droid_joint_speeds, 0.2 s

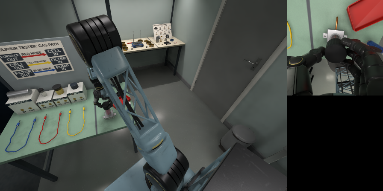R joints -10 33 -13 106 10 42 98, 700 1 954, 0 0 -100, -28 -96 1, 51, tips 0 -37 175, 30 23 176, 0 37 178, -30 22 176. Torso joints 506. Camera 5 153 1662, 57 -45 -69, -62 -79 0

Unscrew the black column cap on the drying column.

[0.36, -0.02, 0.45, 0.00, -0.33, -0.05, -1.57, 0.76, 0.000, 0.000, 0.000, 0.000, 0.000, 0.000, 0.000, 0.000, 0.000, 0.000, 0.000, 0.000, 0.000]
